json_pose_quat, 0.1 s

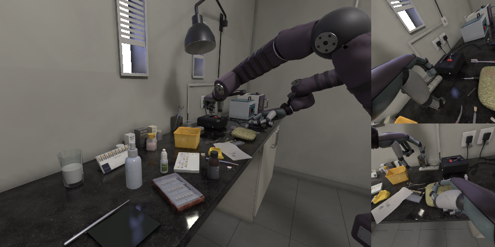R 609 245 820, -35 59 -73, 87 48 -2, 0, tips 35 89 106, 29 118 140, 5 31 67, -9 30 61, -21 30 56. L 712 445 880, 40 -11 -91, -92 -7 -39, 69, tips 15 0 139, 24 -84 141, 7 -84 140, -9 -32 70, -22 -32 62. Camera -154 770 1055, 95 -19 -23, -19 -98 2
{"right": {"position": [0.609, 0.245, 0.820], "rotation": [0.324, -0.475, -0.799, -0.180], "gripper": 0.000, "thumb": [0.035, 0.089, 0.106], "index": [0.029, 0.118, 0.140], "middle": [0.005, 0.031, 0.067], "ring": [-0.009, 0.030, 0.061], "little": [-0.021, 0.030, 0.056]}, "left": {"position": [0.712, 0.445, 0.880], "rotation": [0.101, -0.709, 0.673, -0.186], "gripper": 0.069, "thumb": [0.015, 0.000, 0.139], "index": [0.024, -0.084, 0.141], "middle": [0.007, -0.084, 0.140], "ring": [-0.009, -0.032, 0.070], "little": [-0.022, -0.032, 0.062]}}

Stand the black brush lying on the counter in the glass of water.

{"right": {"position": [0.609, 0.245, 0.814], "rotation": [0.324, -0.474, -0.799, -0.180], "index": [0.029, 0.117, 0.140], "middle": [0.005, 0.031, 0.068]}, "left": {"position": [0.745, 0.385, 0.863], "rotation": [0.077, -0.574, 0.810, -0.086], "index": [0.024, -0.083, 0.141]}}
